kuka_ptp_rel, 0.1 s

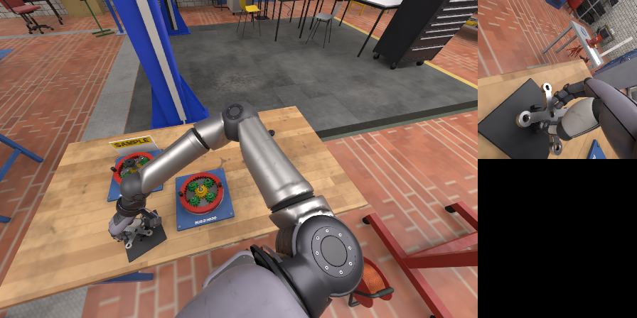R joints 100 16 67 103 -79 -31 -8, 386 156 54, 0 0 -100, 1 100 0, 25, tips 12 19 104, 19 58 105, 6 57 105, -9 36 47. Torso joints 786. Base. Head -35 54. Camera 111 -42 590, 48 -34 -81, -57 -82 0

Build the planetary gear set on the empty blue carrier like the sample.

PTP_REL {A1 2.28, A2 4.13, A3 -0.48, A4 3.50, A5 0.10, A6 -0.31, A7 1.15}
GRIP(10.4)
